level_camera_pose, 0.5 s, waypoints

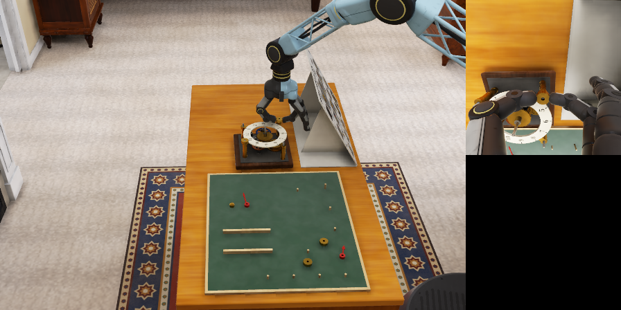R 154 1116 1652, 0 100 0, 100 0 -3, 19, tips 0 -23 157, 30 95 176, 0 19 160, -30 94 176. Camera 1205, -1 61 79, 100 1 0
R538779663500600500600500497019t500500500i500500500m500500500r500500500

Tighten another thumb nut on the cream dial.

R538779663500600500600500498033t500493500i500512494m500509500r500512494
